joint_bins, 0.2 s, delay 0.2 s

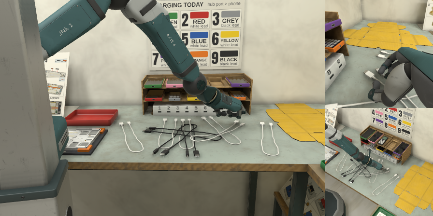R joints 72 46 98 -15 54, 308 -641 856, 58 -23 -78, -37 -93 -1, 10, tips 17 29 106, 18 65 108, 6 44 74. Torso joints 585. Base. Camera -589 -264 1178, 95 -14 -29, -15 -99 -3

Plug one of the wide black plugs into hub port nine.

128 128 127 128 128 26 128 128 128 128 128 128 128 128 128 128 128 128 128
